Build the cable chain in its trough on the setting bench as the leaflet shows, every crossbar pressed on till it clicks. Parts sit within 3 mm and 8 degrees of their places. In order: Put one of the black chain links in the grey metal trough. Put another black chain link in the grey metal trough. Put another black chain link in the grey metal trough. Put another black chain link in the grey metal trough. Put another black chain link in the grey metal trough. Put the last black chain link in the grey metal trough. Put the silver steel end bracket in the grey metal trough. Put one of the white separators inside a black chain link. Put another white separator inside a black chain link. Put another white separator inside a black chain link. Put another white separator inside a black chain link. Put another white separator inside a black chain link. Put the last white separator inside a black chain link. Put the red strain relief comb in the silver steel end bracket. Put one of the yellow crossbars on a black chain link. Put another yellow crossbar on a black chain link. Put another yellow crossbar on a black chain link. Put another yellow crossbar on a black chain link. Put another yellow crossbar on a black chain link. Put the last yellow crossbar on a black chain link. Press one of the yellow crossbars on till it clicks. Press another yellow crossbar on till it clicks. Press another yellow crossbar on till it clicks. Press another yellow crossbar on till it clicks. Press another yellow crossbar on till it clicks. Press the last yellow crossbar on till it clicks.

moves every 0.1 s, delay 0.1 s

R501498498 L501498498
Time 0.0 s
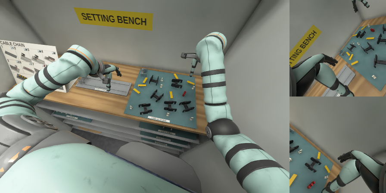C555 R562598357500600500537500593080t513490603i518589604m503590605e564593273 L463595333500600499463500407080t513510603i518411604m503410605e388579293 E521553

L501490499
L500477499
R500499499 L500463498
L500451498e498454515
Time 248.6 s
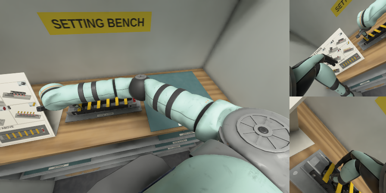C551 R421620325500600500480500598011t512522605i513555605m505537562e501572312 L391571248500600499549499413080t513510603i518411604m503410605e383547159 E471547

hold
R502498500
R506497500
R522497504
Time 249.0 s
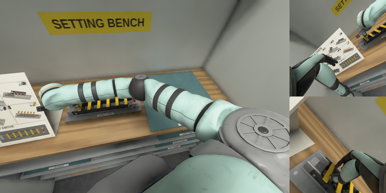C551 R422620325500600500480500598010t512523605i513555605m505537562e502572312 L391571248500600499549499413080t513510603i518411604m503410605e383547159 E471547

R535498507
R527501505
R511505502
R502508500
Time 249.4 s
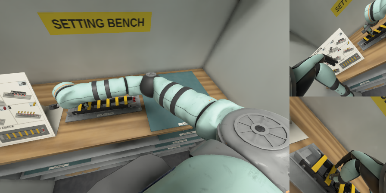C551 R431620328500600500480500598010t512523605i513555605m505537562e510575318 L391570248500600499549499413080t513510603i518411604m503410605e382547159 E471547

R500508499
R501506499
hold
Rt501500500
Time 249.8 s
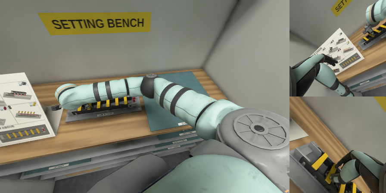C551 R431622328500600500480500598010t512523605i512556605m505537562e510576318 L391571248500600499549499413080t513510603i518411604m503410605e382547159 E471547

R501506500t502499500
R501504500
R502498500
R506492500
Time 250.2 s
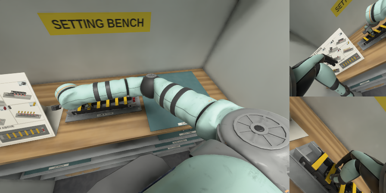C551 R431622328500600500480500598010t512523604i513556605m505537562e510576318 L391571248500600499549499413080t513510603i518411604m503410605e382547159 E471547

R524491504t501500500
R540494506e535501519
R531499505t499500500e526501512
R513504502e509502503
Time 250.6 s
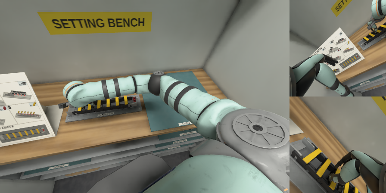C551 R441619329500600500480500598011t513523604i513556605m505537562e520576323 L391571248500600499549499413080t513510603i518411604m503410605e383547159 E471547

R503508500
R500509499
R500506499
hold
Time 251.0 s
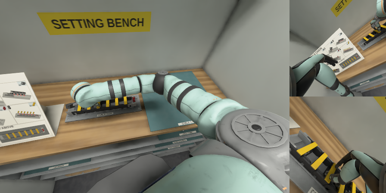C551 R443622330500600501480499598010t512523604i512556605m505537562e521577324 L391571248500600499549499413080t513510603i518411604m503410605e382547159 E471547

R501506500t501500500
hold
R501504500t502500500
R502498500
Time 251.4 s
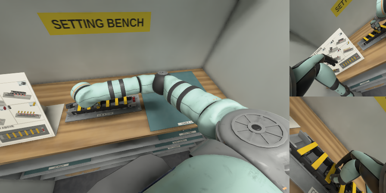C551 R443622330500600500480500598010t512523604i512556605m505537562e521577324 L391571248500600499549499413080t513510603i518411604m503410605e382547159 E471547

R506492501
R523491504
R539494506t500501500
R531500504t499500500
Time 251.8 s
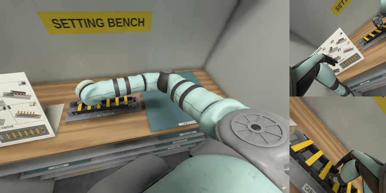C551 R453619331500600500480500598010t513523604i513556605m505537562e531576326 L391571248500600499549499413080t513510603i518411604m503410605e383547159 E471547

R513504502
R502508500
R499509500
R500507499
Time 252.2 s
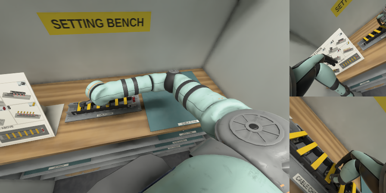C551 R455622333500600501480499598011t512522604i513555605m505537562e533578327 L391571248500600499549499413080t513510603i518411604m503410605e382547159 E471547

hold
Rt501501501
R501506500t502502500i501498500
R501505500t501507499i501493499m500500498
R502499500t502510498i502490498m500500497
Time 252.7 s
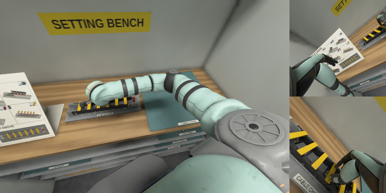C551 R455622333500600500480500598010t512523604i513555605m505537562e532578327 L391571248500600499549499413080t513510603i518411604m503410605e382547159 E471547

R506493501t501509498i501492498
R523491505t501503499i500498499m500500497
R539494506t500493502i499508502m500500502
R530499504500499500500m500500502
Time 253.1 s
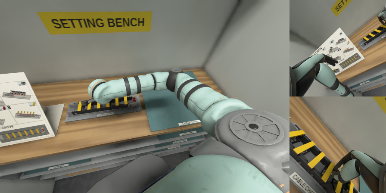C551 R462620334500600500480500598000t513530603i514548603m505537559e543576329 L391571248500600499549499413080t513510603i518411604m503410605e383547158 E471547

R512500501
R502500500m500500502
Rt500499500
hold
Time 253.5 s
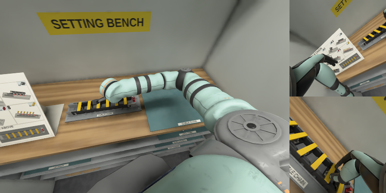C551 R466620334500600500479500598009t513524605i513555606m505537562e544577329 L391570248500600499549499413080t513510603i518411604m503410605e382547159 E471547

R501500499
R502502499
R502506500
R501508500
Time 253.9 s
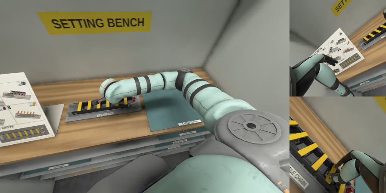C551 R466621334500600500479500598010t513523605i513555605m505537563e544577329 L391570248500600499549499413080t513510603i518411604m503410605e382547159 E471547

R501507499
hold
hold
R502499500499501500500i500501500
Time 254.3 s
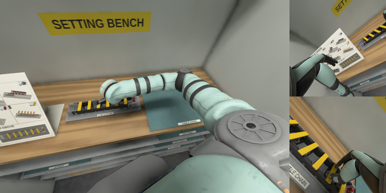C551 R466622335500600501479499598010t513523605i513555605m505537563e544578329 L391571248500600499549499413080t513510603i518411604m503410605e382547160 E471547

R506492501
R523491505500501500500i499501500
R539494506
R531500503
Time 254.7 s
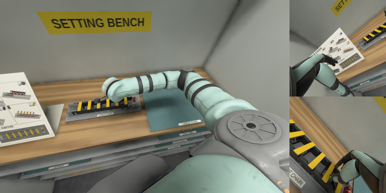C551 R473619336500600500481500598010t513523605i513556605m505537563e554575329 L391571248500600499549499413080t513510603i518411604m503410605e383547158 E471547

R512504501
R502507500i500499500
R500509500
R500508499
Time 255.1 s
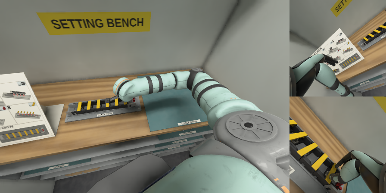C551 R478621337500600500481500598010t513523605i512555605m505537563e556576329 L391570248500600499549499413080t513510603i518411604m503410605e382547159 E471547

hold
Ri500501501
hold
R500505499t499497500i500504501
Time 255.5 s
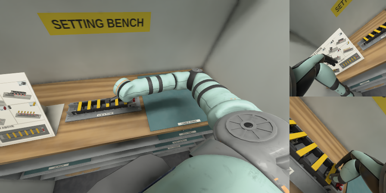C551 R478621338500600502481498598010t513523605i513554605m505537563e556577330 L391571248500600499549499413080t513510603i518411604m503410605e382547159 E471547

R500494499499500500500t500491499i501512500
R500481499500500500500t500483499i501520500
R500475500500500500500t500483499i500520499
R502478498499500499500t500483500i500516500
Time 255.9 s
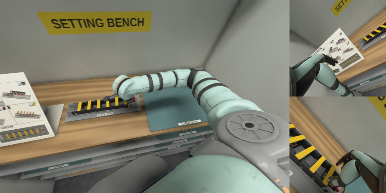C551 R478615337500600501481499598033t513509604i513572605m505537563e556573330 L391570248500600499549499413080t513510603i518411604m503410605e382547158 E471547

R503487498i499508500
R502495499499500500500i500503500
Rt500498500
hold
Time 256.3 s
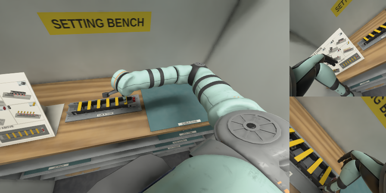C551 R478612337500600500481500598047t513498604i513580605m505537563e556571331 L391570248500600499549499413080t513510603i518411604m503410605e382547159 E471547

R501500500
R501508499502499501500
R501517498504499501500
R502520499
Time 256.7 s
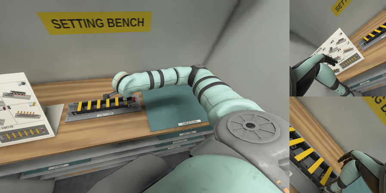C551 R478616337500600503480497598047t513498604i513580605m505537563e556574330 L391570248500600499549499413080t513510603i518411604m503410605e382547159 E471547

R502518500502500500500
R501513500
R501508499
R501503499
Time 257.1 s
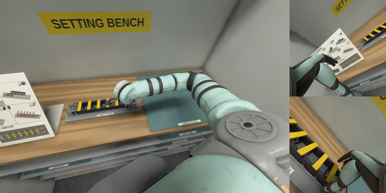C551 R478623337500600504480496598047t513498604i513580605m505537563e556578328 L391570248500600499549499413080t513510603i518411604m503410605e382547159 E471547

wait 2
Rt500503500i500497500
Rt500509500i500491500
Rt500512500i500487500
Rt500508500i500493500
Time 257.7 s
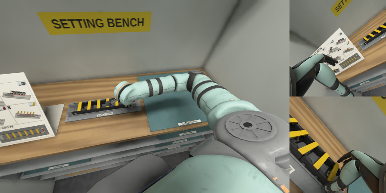C551 R478623337500600504480496598039t513503604i513574605m505537563e556578328 L391570248500600499549499413080t513510603i518411604m503410605e382547159 E471547

Ri500496500m500500499
Rt501510500i501491500m500500497
R501498500t501515499i501485499
R502491500499500500500m500500497
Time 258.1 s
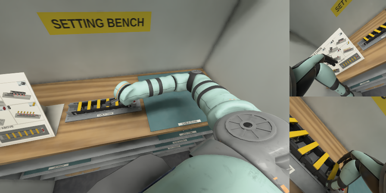C551 R478623337500600504480496598035t513506604i513571605m505537561e556578328 L391570248500600499549499413080t513510603i518411604m503410605e382547159 E471547

R503485499t501516499i501484499m500500497
R502490499499500500500
R501496499i501484498m500500497
hold
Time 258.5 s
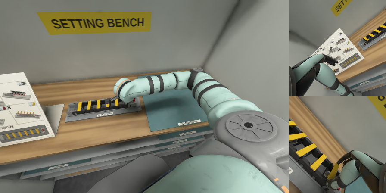C551 R478619337500600503480497598034t513507605i513571606m505537557e557576329 L391570248500600499549499413080t513510603i518411604m503410605e382547159 E471547

hold
Rt501517498m500500498
R501501500499500500500
R500503500498500500500
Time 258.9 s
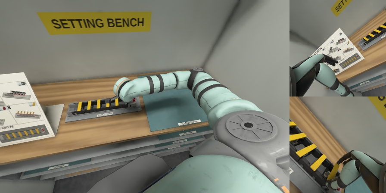C551 R478619337500600502480498598034t513507604i513571605m505537555e557576329 L391570248500600499549499413080t513510603i518411604m503410605e382547159 E471547

R500503500m500501498
R501503500
R502504500
R501504499
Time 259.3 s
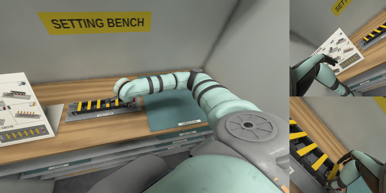C551 R478622337500600501480499598034t513507604i513571605m505538553e557577329 L391570248500600499549499413080t513510603i518411604m503410605e382547159 E471547

R501504499
R501503500
R501501500
hold
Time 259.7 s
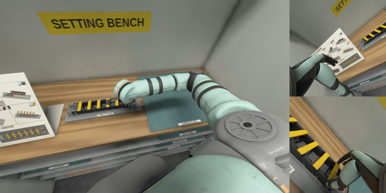C551 R478623337500600501480499598035t513507604i513571605m505538553e557578328 L391570248500600499549499413080t513510603i518411604m503410605e382547159 E471547

hold
Rt500508500i501492500
Rt500499500i500499500
Ri500501500
R501499499t500499500i500501500
Rt500498500i500502500
Rt500497500i500503500
Rt500496500i500505500m500499504
Rt500497500m500500505
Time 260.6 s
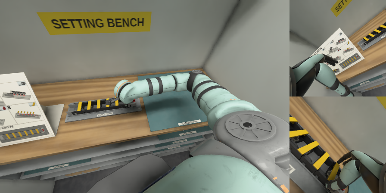C551 R478623337500600501480499598040t513503604i513574605m505538553e557578328 L391570248500600499549499413080t513510603i518411604m503410605e382547159 E471547

Rm500500505
Rm500500505
Rm500499504
Rm500499504
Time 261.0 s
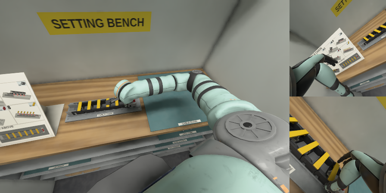C551 R478623337500600501480499598044t513500604i513578605m505537559e557578328 L391570248500600499549499413080t513510603i518411604m503410605e382547159 E471547

Rt500501500
hold
R501494500
R501488500
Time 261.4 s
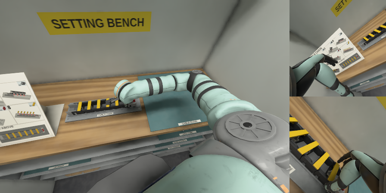C551 R478623337500600501480499598043t513501604i513578605m505536562e557578328 L391570248500600499549499413080t513510603i518411604m503410605e382547159 E471547

R501487499
hold
hold
hold
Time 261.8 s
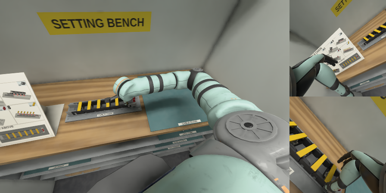C551 R478620337500600501480499598043t513501604i513578605m505536562e556576329 L391570248500600499549499413080t513510603i518411604m503410605e382547159 E471547

R502498500t500506500i500494500
R502497500t500511500i500488500
R501497499t500512500i500487500
R501497499t500511500i500488500
R501497499499500500500t500509500i500488500
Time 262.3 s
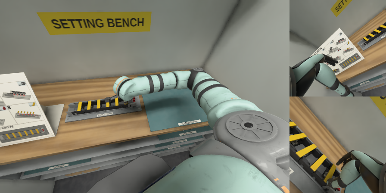C551 R478619337500600501480499598027t513511604i513566605m505536562e556576329 L391570248500600499549499413080t513510603i518411604m503410605e382547159 E471547

R501497499t500508500i500495500
R501497500t500507500i500495500
R502497500t501506499i501491498m500500499
Rt500499500i500498500m500501500
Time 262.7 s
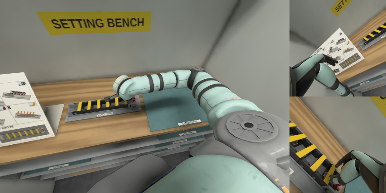C551 R478618337500600500480500598011t513522604i513555605m506536562e557575329 L391570248500600499549499413080t513510603i518411604m503410605e382547159 E471547

Rt500502499i500497499
R501499499t501514496i502488496m500500498
R501500499t500501500i500502500m499500500
Rt500503500i500498500
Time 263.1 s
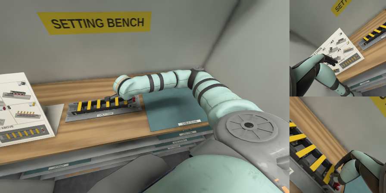C551 R478618337500600500480500598000t513529602i514547603m505537561e557575329 L391570248500600499549499413080t513510603i518411604m503410605e382547159 E471547

R501500499t499494502i498508502m500500501
hold
R501500500
Ri500502501
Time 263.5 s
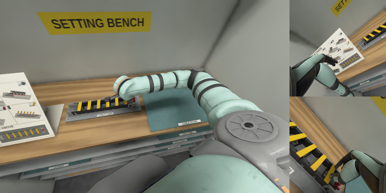C551 R478619337500600500480500598009t512524604i513554605m505537562e557575329 L391570248500600499549499413080t513510603i518411604m503410605e382547159 E471547

hold
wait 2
R501501499
R501505499
R501508500
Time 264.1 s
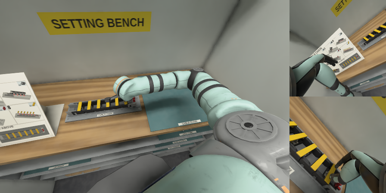C551 R478620337500600500480500598010t512523604i513555606m505537562e557576329 L391570248500600499549499413080t513510603i518411604m503410605e382547159 E471547

R502509500
R502506499
hold
hold
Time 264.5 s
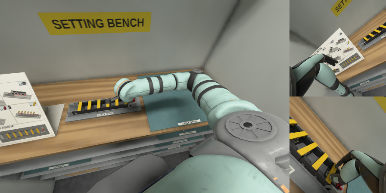C551 R478622337500600501480499598010t512523604i513555605m505537562e557577329 L391571248500600499549499413080t513510603i518411604m503410605e382547159 E471547

hold
Ri499501500
R501498499t501494501i499507500
R501484499500500500500t501486500i499514499
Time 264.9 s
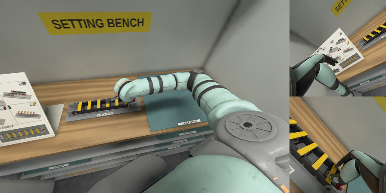C551 R478621337500600500480500598012t512522604i513557605m505537562e557577329 L391571248500600499549499413080t513510603i518411604m503410605e382547159 E471547

R501466500t501482500i500519499
R502454499t500482500i501517500
R501450497
R500449494
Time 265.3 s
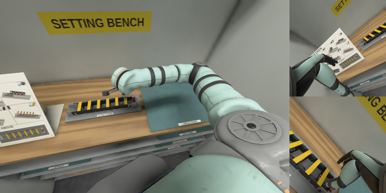C551 R478604336499600501480499598042t513502605i513577605m505537562e556566332 L391570248500600499549499413080t513510603i518411604m503410605e382547158 E471547

R497459483i500501500
R494479466
R493493460t500501500
R494498466
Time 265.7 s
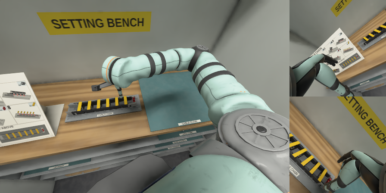C551 R476593324499600501480499598045t513500605i513578605m505537562e548553334 L391570248500600499549499413080t513510603i518411604m503410605e382547159 E471547

R496499478
R499498490
hold
hold
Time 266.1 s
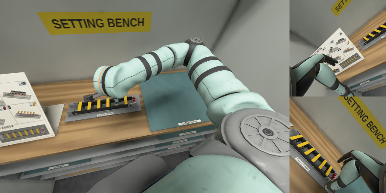C551 R474593319500600501480499598044t513501605i513578605m505537562e543550334 L391571248500600499549499413080t513510603i518411604m503410605e383547159 E471547

hold
hold
hold
hold
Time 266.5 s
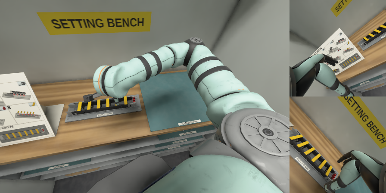C551 R474593319500600501480499598044t513501605i513578605m505537562e543550334 L391570248500600499549499413080t513510603i518411604m503410605e382547159 E471547

hold
hold
hold
hold
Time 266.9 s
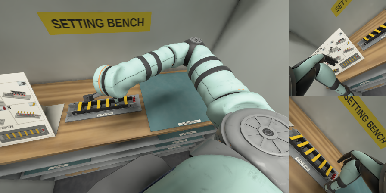C551 R474593319500600501480499598044t513501605i513578605m505537562e543550334 L391570248500600499549499413080t513510603i518411604m503410605e382547159 E471547

done
